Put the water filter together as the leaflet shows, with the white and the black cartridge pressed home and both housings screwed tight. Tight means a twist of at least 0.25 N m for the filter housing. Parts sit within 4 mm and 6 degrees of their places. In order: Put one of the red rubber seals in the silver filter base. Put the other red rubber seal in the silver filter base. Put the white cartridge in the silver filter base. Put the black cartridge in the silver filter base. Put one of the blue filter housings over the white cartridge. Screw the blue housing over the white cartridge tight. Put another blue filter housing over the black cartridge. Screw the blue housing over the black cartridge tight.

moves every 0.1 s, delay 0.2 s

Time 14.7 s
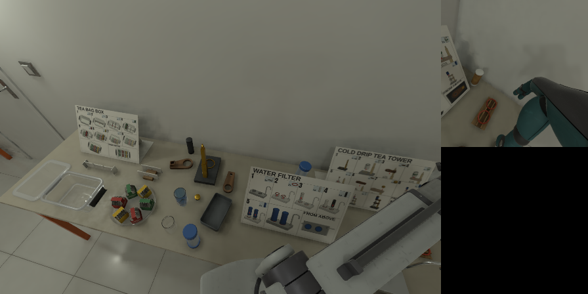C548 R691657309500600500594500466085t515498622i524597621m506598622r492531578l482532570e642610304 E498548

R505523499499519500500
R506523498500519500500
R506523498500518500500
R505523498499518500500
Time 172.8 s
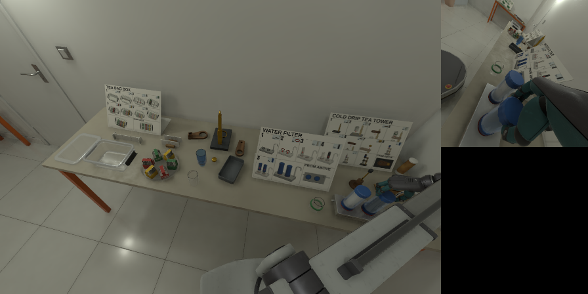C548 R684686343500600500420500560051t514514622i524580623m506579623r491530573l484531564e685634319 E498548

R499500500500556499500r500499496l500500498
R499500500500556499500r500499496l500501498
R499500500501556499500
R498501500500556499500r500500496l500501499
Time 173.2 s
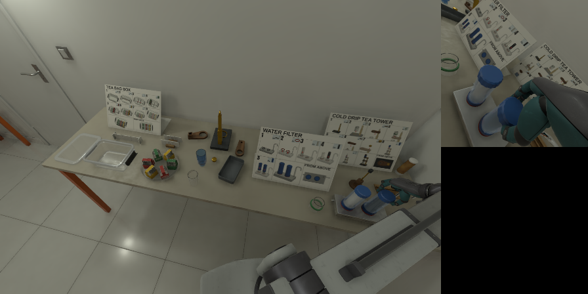C548 R684686343499600499489501599051t514514622i524580623m506579623r492529569l484530559e668634307 E498548

R498501500500556499500
R498501500500555499500
R498501501499554499500
R498501501499554499500
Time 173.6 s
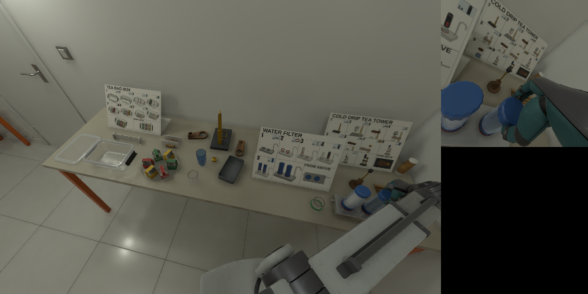C548 R684686343499600500565501576051t514514622i524580623m506579623r492528565l483531557e647633308 E498548

R498501501499555499500
R498501501498556499500
R498501502498556500500
R499501502499556500500
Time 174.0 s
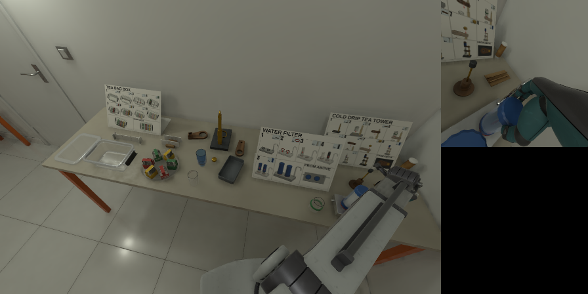C548 R684686343499600501600501506051t514514622i524580623m506579623r492528565l483531557e637633322 E498548

R499501502499555500500
R499502502498550500500
R499502502498542501500
R499502502499534501500t505530492r500501498
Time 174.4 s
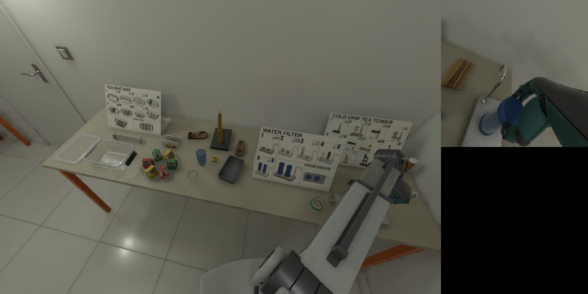C548 R684686343500600501573501432051t514514622i524580623m506579623r492528565l483531557e642634342 E498548

R499503502499527501500t508530492
R498502501499517501500t512529492
Rt516526494i496484498m498484496r500500498
Rt518523495i496486498m498485497
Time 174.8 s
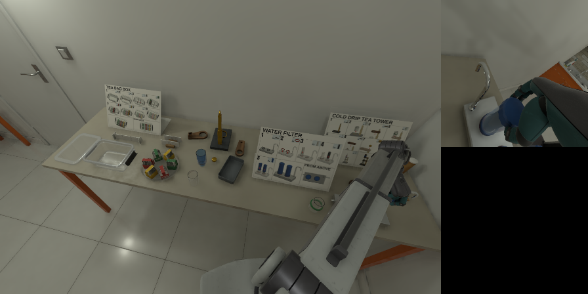C548 R684687343501600500531500405050t507515622i526579623m508580623r492529565l483531557e653634352 E498548

Rt519521495i495487498m497486497
Rt513517497i497490499m498488498r500500499
Rt505506500i498496500m499496499
Rt499500500i501500500m501500500r500500501l501500500
Rt499500500m501501500r499500500l501500500
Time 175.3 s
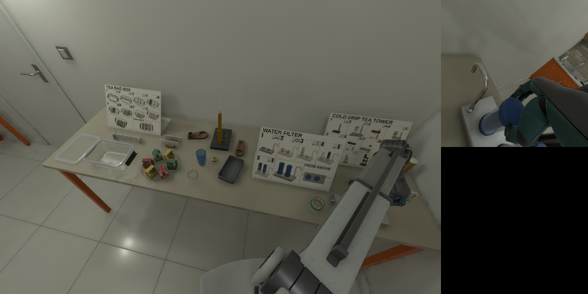C548 R684687343500600500527500404050t508515622i526579623m507581623r492529564l483531557e654634353 E498548

R498502502500502500500t499500500i500501500r500500499l499500500
Rt500499500m500501500r500500499l499500500
R499501501t500497500i499502500m500502500
Rt503495500i499506500m499506500r500500503l500500502
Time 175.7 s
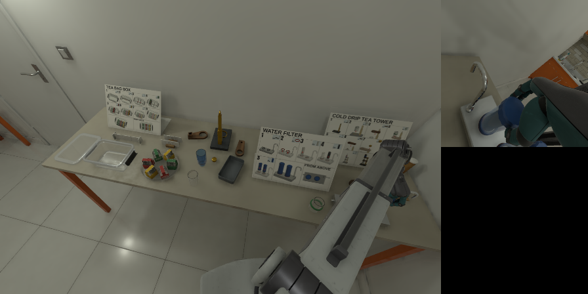C548 R684687343500600500525500403054t506513622i527581623m509583623r492529565l483531556e655635353 E498548

Rt505493500i498508500m498509500r500501507l500500507
Rt506495500i498507500m498506500r500501505l500500510
Rt505497500i498502500m499501500r499502509l500501507
Rt504500500r499501503
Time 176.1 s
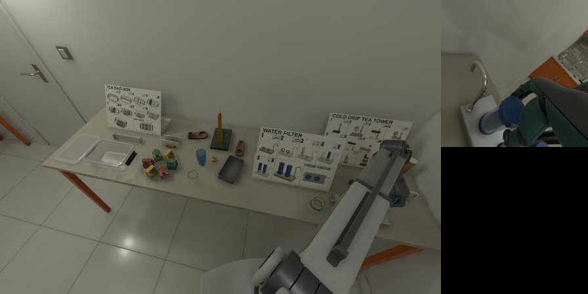C548 R684687343500600500525500403065t509508622i526587623m508589623r492529567l482531559e655635353 E498548

R500498501r499501503l500501502
R500490501r500501503l500501502
R499480501l500501502
R496469499500496500500r500500503l500500504
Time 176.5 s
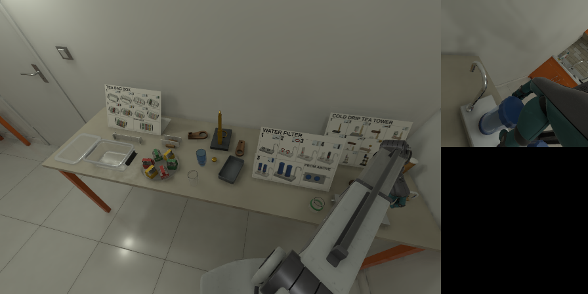C548 R684687343500600500525500403069t514506622i524589623m507590623r491531574l482532566e655635353 E498548

R493461497500491500500
R489463494500487500500
R487470494500484500500t500499500i500501500
R485478493500483500500
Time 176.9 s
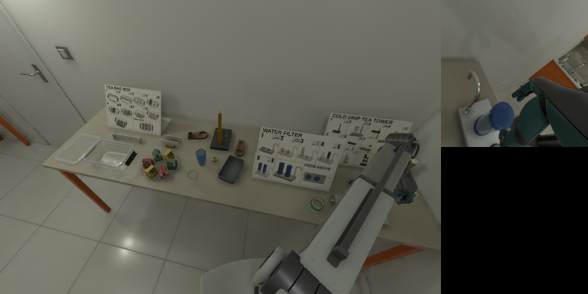C548 R683675342500600500531500405068t515506622i524589623m507590623r491531578l482532570e652624351 E498548

R483483491500483500500t500497500i500502499m500502499
R480489489500483500500t500494500i500505499m500505500
R479493488500483499500t500498500i500502500m500502500
R479496488500483499500t501496500i500503499m500504500
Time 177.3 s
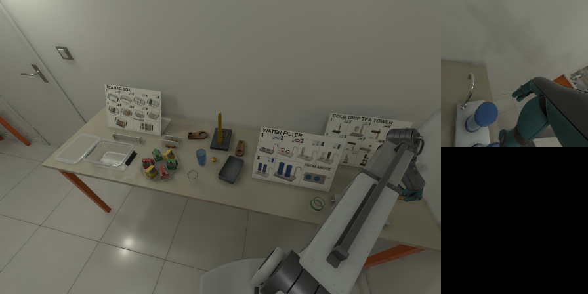C548 R677664338499600500553501415070t515505622i524590623m507590623r491531578l482532570e641615343 E498548

R480497489499484500500t501494500i500505499m500506500
R482499490499486500500t500491500i500508498m500509500
R484500492500489500500t500491500i500509497m500509500
R489500495500492500500i500506498
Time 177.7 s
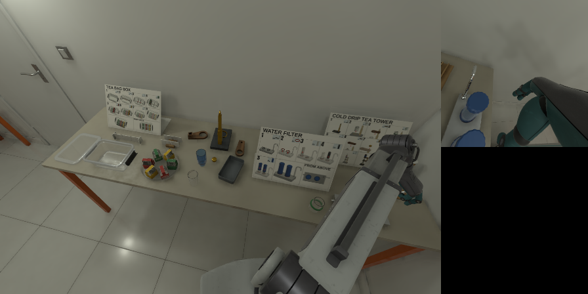C548 R668662333500600500572500431081t515500622i524595622m507596623r491531578l482532570e627614333 E498548

R494500497500495500500
R497500499500497500500
hold
hold
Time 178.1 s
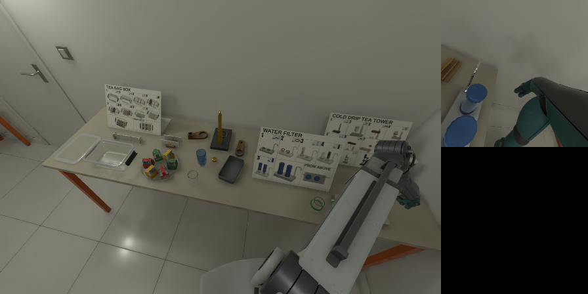C548 R663662330500600500581500441093t515491622i524603619m507605623r491531578l482532570e620614327 E498548

R500500501
hold
hold
hold
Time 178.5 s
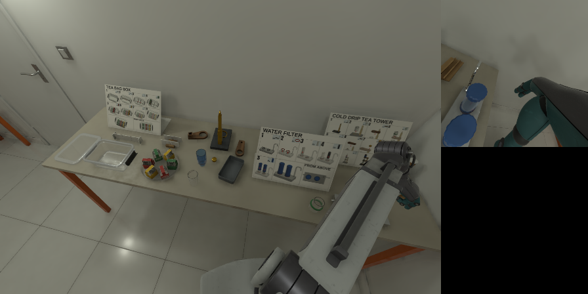C548 R663662330500600500581500442093t515490622i524604619m507605623r491531578l482532570e620614326 E498548

hold
hold
hold
hold
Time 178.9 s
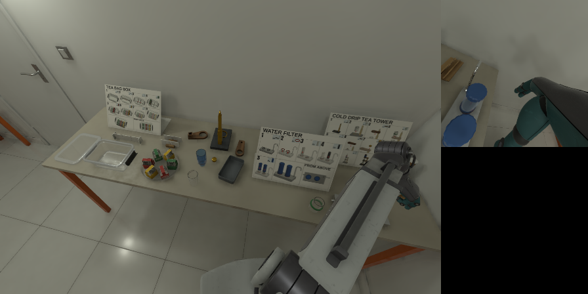C548 R663662330500600500581500442093t515490622i524604619m507605623r491531578l482532570e620614326 E498548

done
